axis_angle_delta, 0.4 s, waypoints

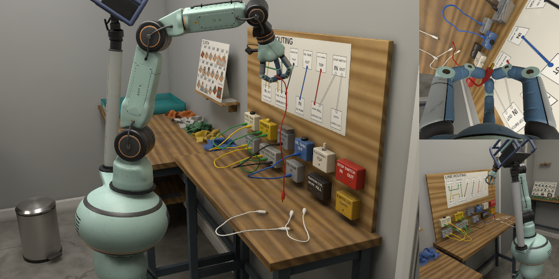R 464 -160 457, 42 13 -90, 91 -6 42, 12, tips 0 -16 132, 12 6 131, -11 7 132. Base. Camera -290 -1508 714, 33 90 -29, 94 -35 -2

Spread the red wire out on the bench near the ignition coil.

position: 1.3 0.9 -0.9; rotation: 0.51 -0.86 0.09 0.1; gripper: 0.0; thumb: 0.0 0.8 -0.5; index: 0.0 -0.3 0.0; middle: 0.3 -0.7 -0.4
